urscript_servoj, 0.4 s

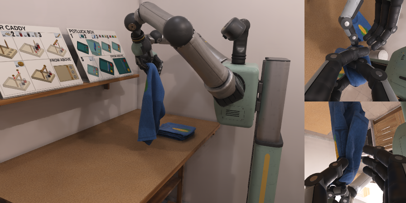R joints 126 25 -109 89 -24 72 -12, 452 63 1198, -49 62 -62, -79 -62 1, 26, tips 0 -22 144, 23 22 146, 0 21 147, -23 21 146. L joints 147 45 -113 101 -62 64 -160, 459 124 1233, -8 -57 -82, -82 -42 38, 0, tips 0 -8 140, 23 14 138, 0 -18 152, -23 13 140. Torso joints 655. Base. Camera -13 1366 1363, 33 -92 -22, -94 -34 4
servoj([2.2075, 0.4438, -1.8958, 1.5572, -0.4191, 1.2646, -0.2174]) # right
rq_move(203) # right
set_thumb([0.000, -0.022, 0.144]) # right
set_index([0.023, 0.022, 0.146]) # right
set_middle([0.000, 0.021, 0.147]) # right
set_ring([-0.023, 0.021, 0.146]) # right
servoj([2.5706, 0.7918, -1.9788, 1.7585, -1.0761, 1.1116, -2.7863]) # left
rq_move(255) # left
set_thumb([0.000, -0.008, 0.140]) # left
set_index([0.023, 0.014, 0.138]) # left
set_middle([0.000, -0.018, 0.152]) # left
set_ring([-0.023, 0.013, 0.140]) # left
set_torso([0.655])
set_base([0.000, 0.000, 0.0000])

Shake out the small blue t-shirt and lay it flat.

servoj([2.1843, 0.4385, -1.8791, 1.5938, -0.4154, 1.2121, -0.2069]) # right
set_thumb([0.000, -0.022, 0.145]) # right
set_index([0.023, 0.021, 0.146]) # right
set_ring([-0.023, 0.021, 0.147]) # right
set_thumb([0.000, -0.024, 0.127]) # left
set_index([0.023, 0.015, 0.138]) # left
set_middle([0.000, 0.018, 0.136]) # left
set_ring([-0.023, 0.015, 0.138]) # left
